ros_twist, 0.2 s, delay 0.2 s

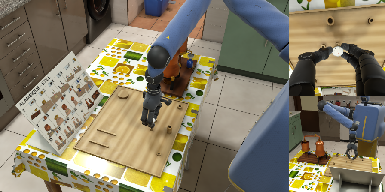R 581 124 76, 0 1 -100, -27 96 1, 23, tips 0 -23 176, 15 22 178, -15 23 178. Base. Camera -27 792 1046, 52 -53 -67, -71 -71 0

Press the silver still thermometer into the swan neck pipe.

twist: {linear: {x: 0.003, y: 0.000, z: 0.187}, angular: {x: 0.02, y: -0.01, z: 0.27}}
gripper: {position: 0.008}
thumb: {thumb_x: 0.000, thumb_y: 0.008, thumb_z: -0.005}
index: {index_x: 0.000, index_y: -0.006, index_z: 0.000}
middle: {middle_x: 0.000, middle_y: -0.003, middle_z: -0.005}
cmd_vel: {linear: {x: 0.000, y: 0.000}, angular: {z: 0.00}}
